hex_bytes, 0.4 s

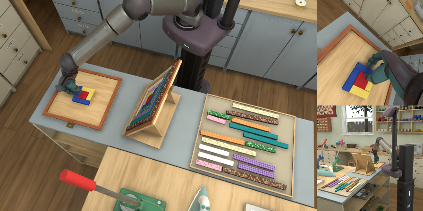R -399 985 577, 29 96 -7, -92 29 26, 26, tips 15 26 125, 24 67 125, 6 67 126, -10 40 66, -22 39 59. Base. Camera 1894, 1 89 45, 100 -1 0

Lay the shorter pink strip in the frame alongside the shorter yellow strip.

7E86957228017EC7CCBBC7FC810801800800800800800800800800800800800800800800800
